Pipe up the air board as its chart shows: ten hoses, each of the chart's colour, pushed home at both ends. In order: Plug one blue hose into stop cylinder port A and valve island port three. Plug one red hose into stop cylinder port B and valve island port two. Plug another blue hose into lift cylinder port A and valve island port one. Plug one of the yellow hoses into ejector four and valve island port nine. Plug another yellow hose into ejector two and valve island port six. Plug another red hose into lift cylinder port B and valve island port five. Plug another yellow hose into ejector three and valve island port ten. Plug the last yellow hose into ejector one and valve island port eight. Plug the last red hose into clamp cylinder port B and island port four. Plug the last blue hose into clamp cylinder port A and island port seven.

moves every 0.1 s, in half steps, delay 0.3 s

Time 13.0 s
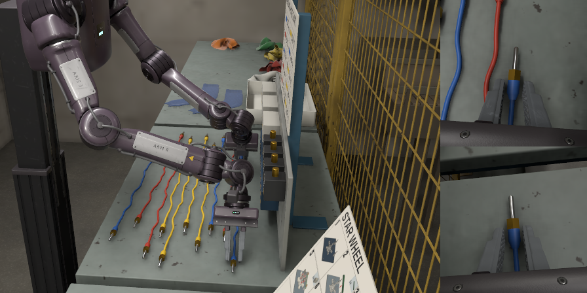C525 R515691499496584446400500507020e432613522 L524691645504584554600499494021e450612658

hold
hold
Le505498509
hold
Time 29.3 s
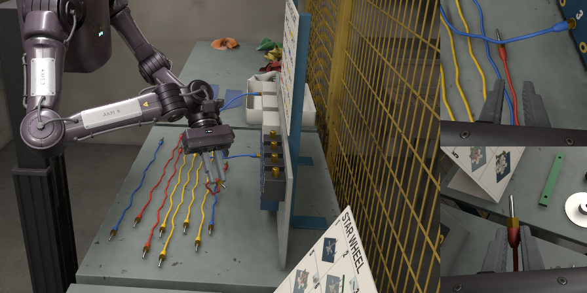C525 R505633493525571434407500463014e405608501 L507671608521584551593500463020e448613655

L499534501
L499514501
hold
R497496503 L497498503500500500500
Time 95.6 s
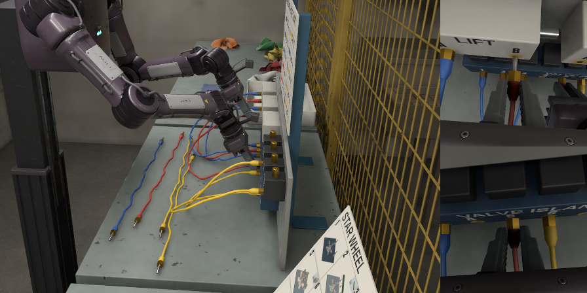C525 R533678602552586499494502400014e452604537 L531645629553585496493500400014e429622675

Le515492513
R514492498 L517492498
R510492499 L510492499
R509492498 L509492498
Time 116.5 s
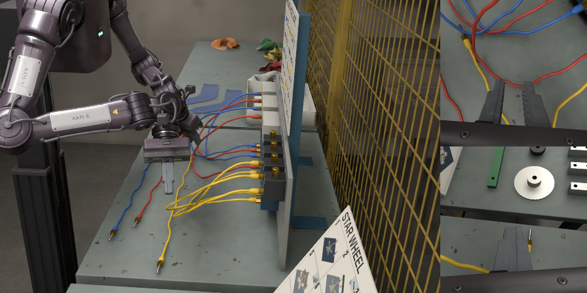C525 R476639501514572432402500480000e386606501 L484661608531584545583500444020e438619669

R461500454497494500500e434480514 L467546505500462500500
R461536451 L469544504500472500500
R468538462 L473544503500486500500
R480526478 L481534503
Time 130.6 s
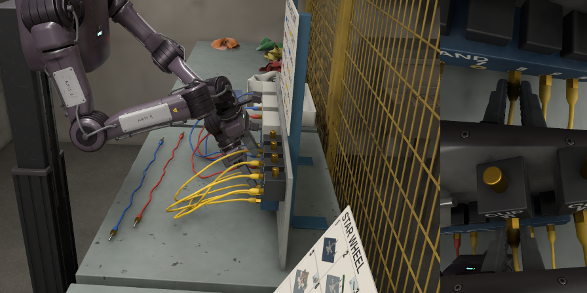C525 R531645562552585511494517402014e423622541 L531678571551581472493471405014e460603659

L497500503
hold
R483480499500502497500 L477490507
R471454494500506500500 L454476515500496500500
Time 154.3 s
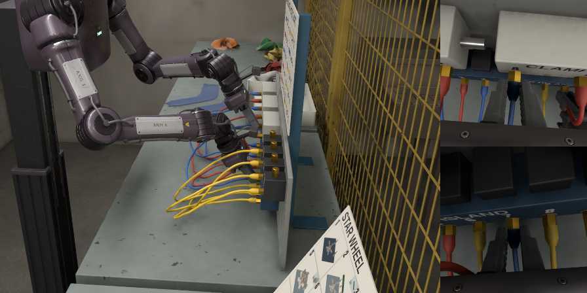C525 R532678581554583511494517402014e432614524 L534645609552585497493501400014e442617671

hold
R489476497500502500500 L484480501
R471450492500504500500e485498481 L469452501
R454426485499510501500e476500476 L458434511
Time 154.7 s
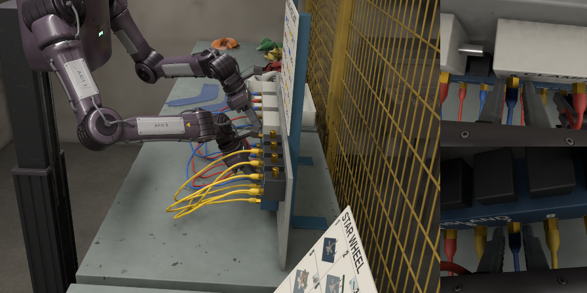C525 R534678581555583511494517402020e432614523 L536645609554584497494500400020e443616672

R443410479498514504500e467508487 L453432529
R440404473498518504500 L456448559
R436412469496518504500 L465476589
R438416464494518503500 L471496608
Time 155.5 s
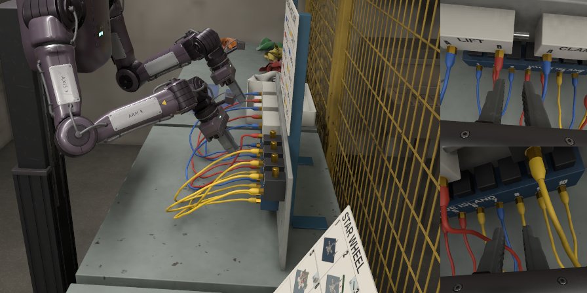C525 R513647571555584498478513403020e412621526 L522629630554584496493500400020e420625666

R446452408491518502500 L475508609501478501500e468502494
R454466399493518504500 L475508612501474501500e474502502
R461480392493520504500 L476508611501474499500e479502500
R469492388493520504500 L476508611501474499540e485500498
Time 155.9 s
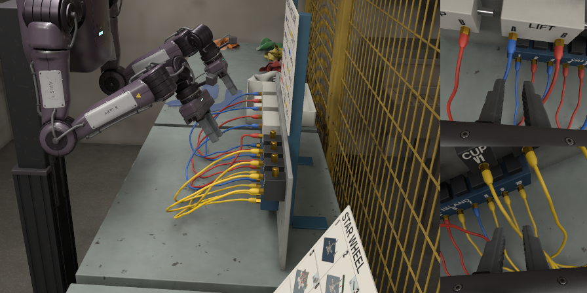C525 R501632555553584487465508407020e398626544 L516631654554584500501499400020e409626661

R474502385494518503500 L475508609500474500500e489500497
R479510384493516501540 L475508609500474500500
R480514386493514501500 L475508609501476501500
R483514386496510501500 L475506606500476500500
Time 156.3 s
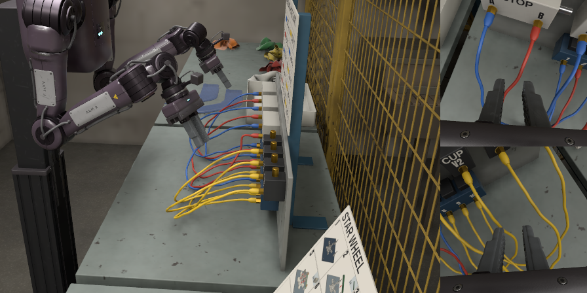C525 R494629532548585477452503412020e394626552 L511633679553584511521500402020e405626659

R486516389 L475506604501476499500
R485516395 L479506590503482500500
R485514400 L484504569
R487512412 L489504542500496500500
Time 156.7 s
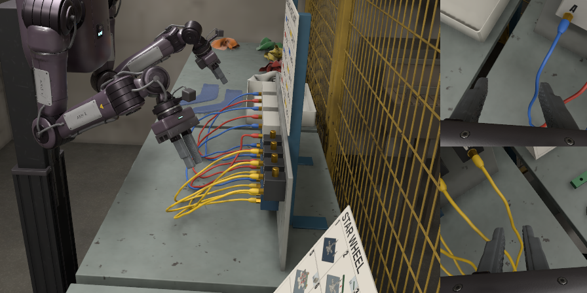C525 R490633506545584471445500417027e398626555 L505635703550584520539499408060e407626658

R489510429 L495500515
R491506454
R492500480
hold
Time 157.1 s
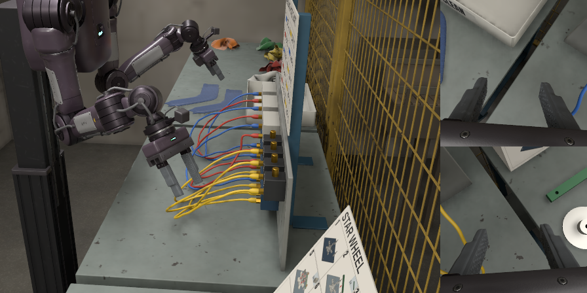C525 R488637486545584471445501417060e410626556 L503637716549584524544500410060e411626657

hold
hold
hold
hold
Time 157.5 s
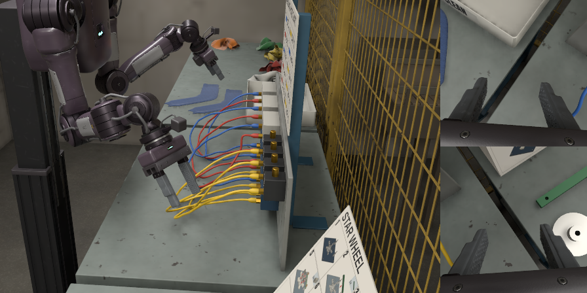C525 R488637482545584470445500417060e411626555 L502637716549584524545500410060e411626657

R499496499
hold
hold
hold
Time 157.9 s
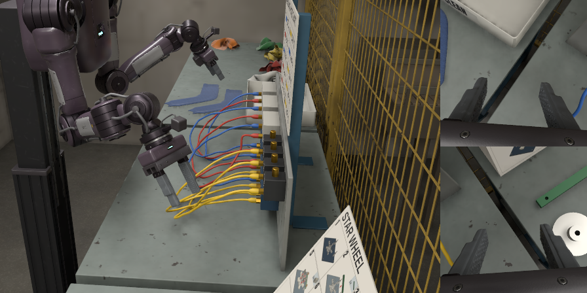C525 R488637482545584470444500417060e411626555 L503637716549584524545500410060e411626657

hold
hold
hold
hold
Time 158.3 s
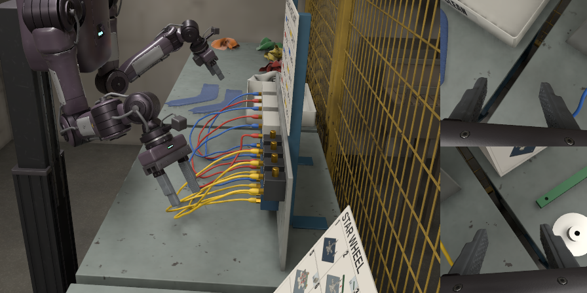C525 R488637482545584470444500417060e411626555 L503637716549584524545500410060e411626657

hold
hold
hold
hold
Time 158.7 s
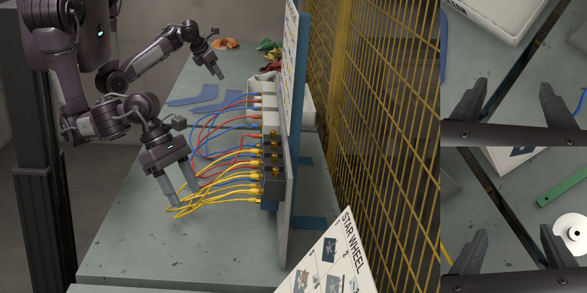C525 R488637482545584470444500417060e411626555 L503637716549584524545500410060e411626657

done
